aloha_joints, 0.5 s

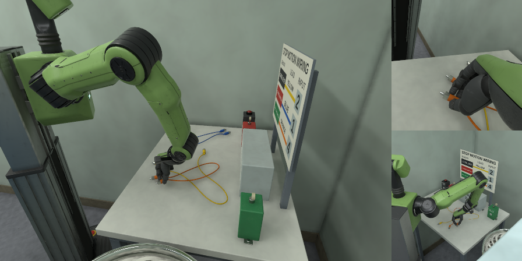R joints -58 133 109 39 49, 335 -266 902, -15 2 -99, -15 99 4, 7, tips 14 36 124, 23 58 125, 6 58 126, -10 43 56. Torso joints 706. Base. Camera 247 -891 1406, 30 84 -45, 94 -34 -2
[-1.016, 2.329, 1.895, 0.676, 0.862, 0.07, 0.014, 0.036, 0.124, 0.023, 0.058, 0.125, 0.006, 0.058, 0.126, -0.010, 0.043, 0.056, 0.706, 0.000, 0.000, 0.000]

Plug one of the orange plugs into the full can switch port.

[-1.018, 2.328, 1.896, 0.675, 0.861, 0.00, 0.014, 0.057, 0.116, 0.022, 0.051, 0.122, 0.006, 0.047, 0.120, -0.010, 0.043, 0.056, 0.711, 0.000, 0.000, 0.000]
